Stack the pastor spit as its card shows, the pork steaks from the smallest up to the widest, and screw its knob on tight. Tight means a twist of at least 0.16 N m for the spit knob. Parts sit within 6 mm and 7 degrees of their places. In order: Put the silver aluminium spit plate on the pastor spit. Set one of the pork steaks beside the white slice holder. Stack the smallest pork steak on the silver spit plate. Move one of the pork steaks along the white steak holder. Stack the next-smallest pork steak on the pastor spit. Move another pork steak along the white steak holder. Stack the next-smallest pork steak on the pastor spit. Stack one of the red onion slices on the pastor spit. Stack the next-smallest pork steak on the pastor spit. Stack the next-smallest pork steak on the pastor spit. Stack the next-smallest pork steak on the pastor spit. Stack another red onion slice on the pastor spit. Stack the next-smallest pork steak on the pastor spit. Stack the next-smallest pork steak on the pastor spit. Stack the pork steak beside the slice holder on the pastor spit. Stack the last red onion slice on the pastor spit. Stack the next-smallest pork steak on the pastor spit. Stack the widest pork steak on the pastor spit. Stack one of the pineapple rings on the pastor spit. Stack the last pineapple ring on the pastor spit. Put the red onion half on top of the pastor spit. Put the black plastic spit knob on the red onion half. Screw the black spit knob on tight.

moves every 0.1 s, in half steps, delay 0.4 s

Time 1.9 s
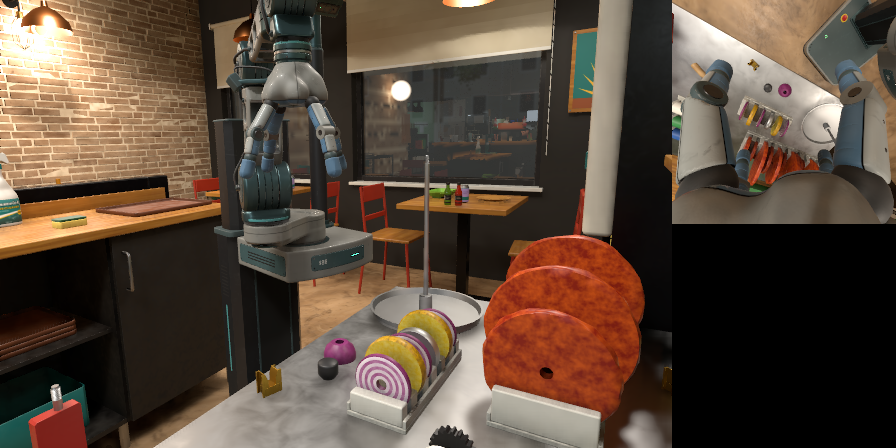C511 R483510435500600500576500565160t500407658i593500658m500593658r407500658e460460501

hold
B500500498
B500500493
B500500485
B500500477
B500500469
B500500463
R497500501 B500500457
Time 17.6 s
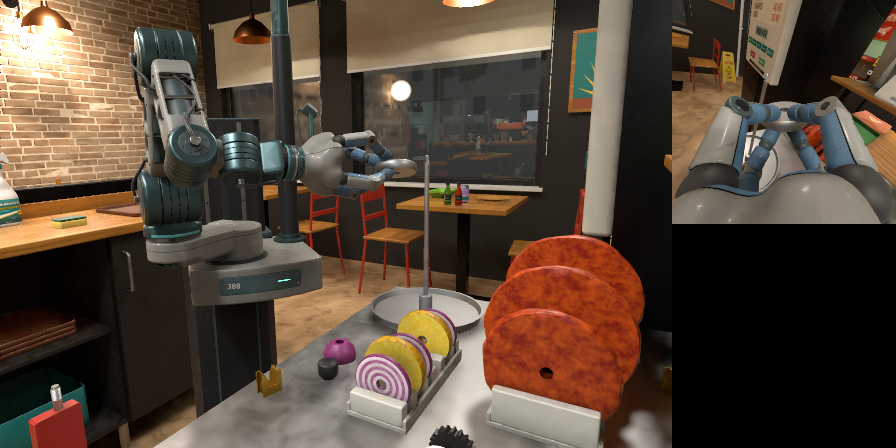C511 R519513458591507540532548418020t500481655i519500656m500520656r480500656e426464452

R563456562523514514500e467482588
R578476537509512517500
R575502509500508514500
R551518502
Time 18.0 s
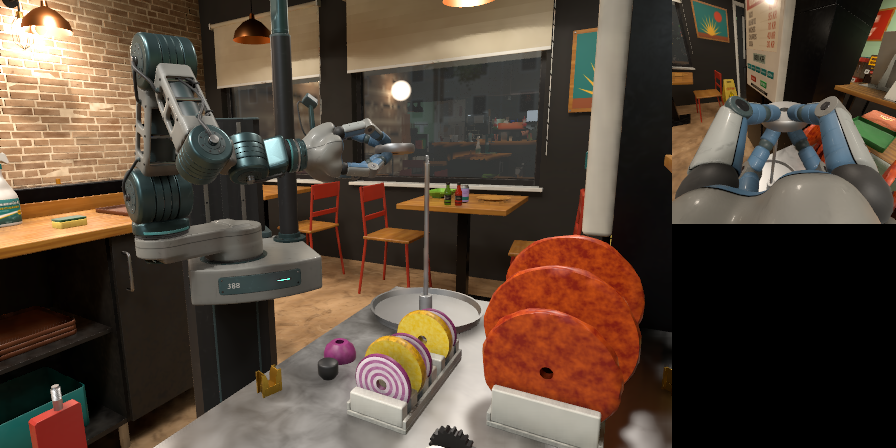C511 R522504472593497537530564429020t500481655i519500656m500520656r480500656e422464461

R520514505
hold
R503502497t500525484
hold
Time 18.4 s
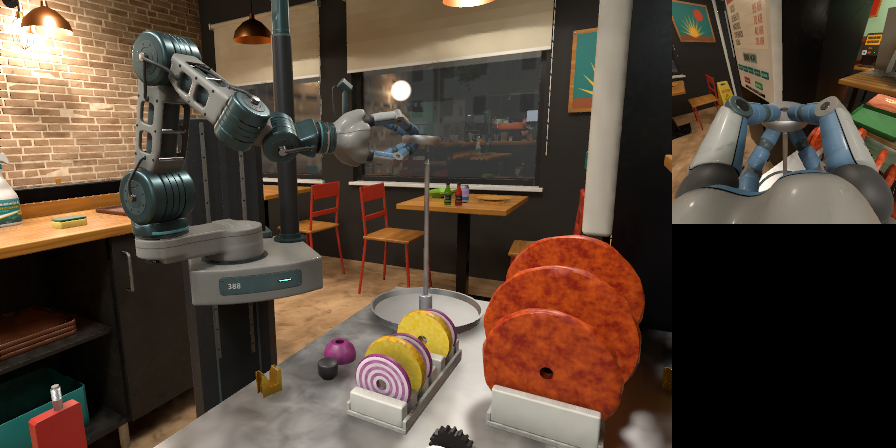C511 R536501478595504530519571432020t500481655i519500656m500520656r480500656e420461472

hold
R501514504500500494500
R501530507498500490500
R501538504
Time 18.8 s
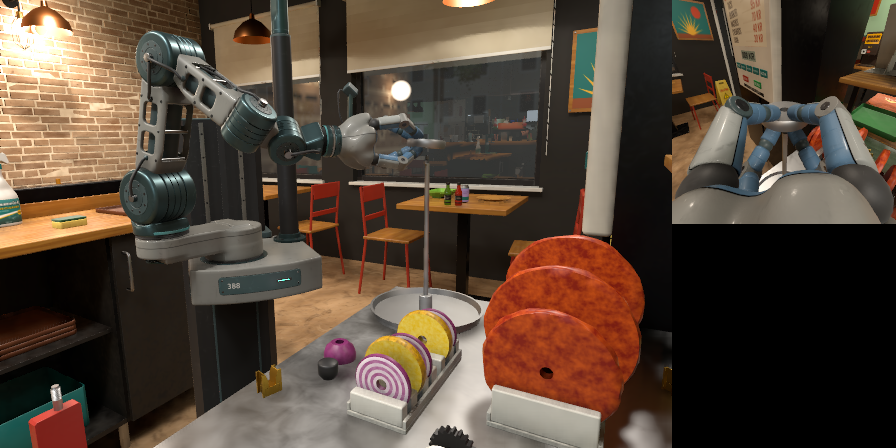C511 R537503479595504530518570431020t500481655i519500656m500520656r480500656e422462471

R500536500
R499534499
R501538499
R500560500
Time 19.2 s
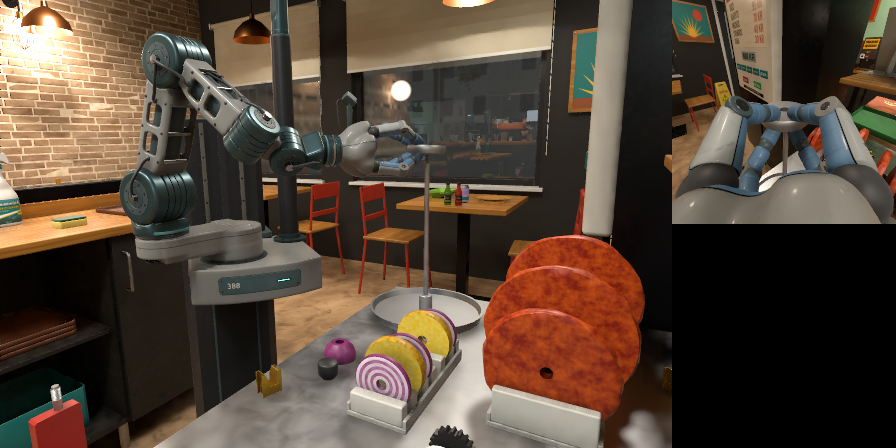C511 R538507480595501530521569431020t500481655i519500656m500520656r480500656e426463469

R499582501500500503500
R500606500499500504500
R501618501499498504500e570582457
R501624501499498504500e565598460
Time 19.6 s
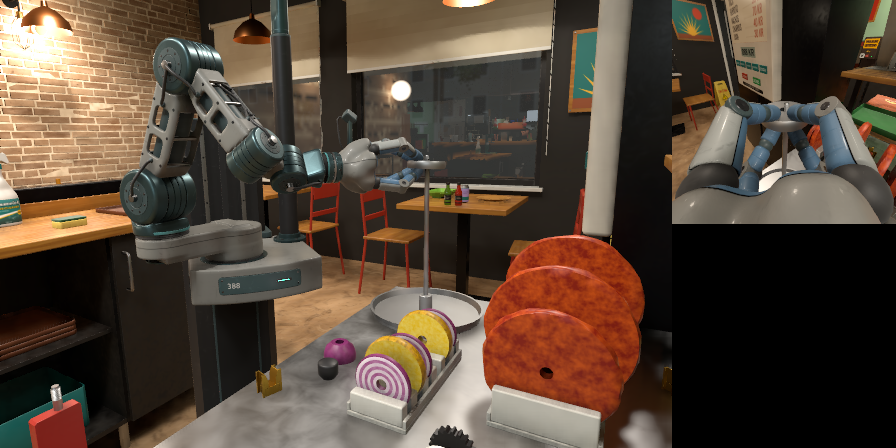C511 R538515480595500530521569431020t500481655i519500656m500520656r480500656e432466465

R499624501499500504500t500524486i461501470m499460469r541501468e546606473
R499626499499500504500e532608481
R499622501499500504500e528606486
R499610501499500504500
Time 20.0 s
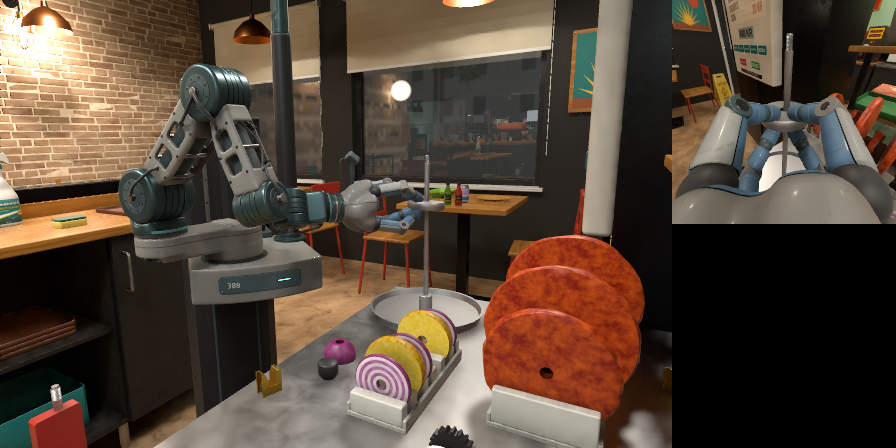C511 R538538480595504530519569430020t500481655i519500656m500520656r480500656e446479457

R500596500499500504500e511580497
R497572500500500503500i460501470m499460469r541501468e501560501
R497546500i460501470m499460469r541501468
R500524500i460501470m499460469r541501468
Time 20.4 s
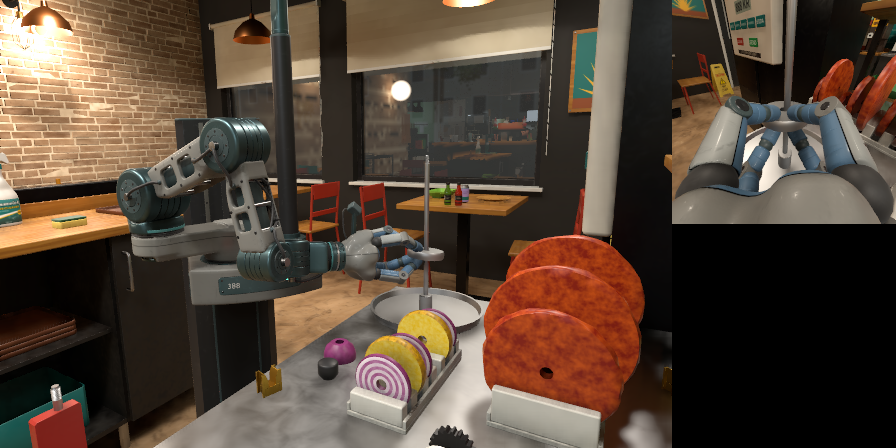C511 R538563480595507530517569429020t500481655i519500656m500520656r480500656e454501452

Ri461501470m499460469r541501468
Ri461501470m499460469r541501468
Ri460501470m499460469r541501468
Ri460501470m499460469r541501468
